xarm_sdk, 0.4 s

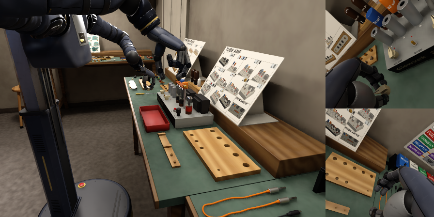R 460 -328 312, 0 0 -100, 100 0 0, 30, tips 15 24 124, 23 69 125, 6 70 125, -10 40 66, -21 39 60. L 382 290 90, -12 23 -97, -89 -46 0, 12, tips 16 -34 125, 24 -62 126, 6 -58 125, -10 -43 56, -22 -42 51. Base. Camera 402 -915 450, 5 92 -38, 100 -6 0
right.set_servo_cartesian([459.6, -328.4, 311.7, -179.9, 0.0, 90.1])
right.set_gripper_position(267)
right.move_thumb(14.5, 24.4, 124.1)
right.move_index(23.5, 69.5, 125.1)
right.move_middle(6.4, 69.5, 124.8)
right.move_ring(-10.2, 40.1, 65.8)
right.move_little(-21.0, 39.1, 59.8)
left.set_servo_cartesian([381.6, 289.9, 89.9, 179.9, 15.2, -62.6])
left.set_gripper_position(104)
left.move_thumb(15.6, -33.5, 124.8)
left.move_index(24.2, -62.1, 126.1)
left.move_middle(6.5, -58.3, 125.3)
left.move_ring(-10.5, -43.0, 55.6)
left.move_little(-22.1, -42.0, 50.9)
base.move(0.0, 0.0, 0.0)

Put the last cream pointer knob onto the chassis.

right.set_servo_cartesian([459.4, -328.5, 311.6, -179.9, 0.0, 90.1])
right.move_thumb(14.7, 24.4, 124.2)
right.move_index(23.9, 70.2, 125.1)
right.move_middle(5.9, 70.1, 124.8)
right.move_ring(-10.2, 40.0, 65.7)
right.move_little(-20.8, 39.1, 59.9)
left.set_servo_cartesian([412.7, 265.9, 98.5, 180.2, 14.9, -94.9])
left.set_gripper_position(0)
left.move_thumb(16.5, -48.4, 120.0)
left.move_index(22.4, -53.2, 123.2)
left.move_middle(5.4, -51.5, 122.5)
left.move_ring(-10.7, -43.3, 55.4)
left.move_little(-21.7, -42.0, 50.8)
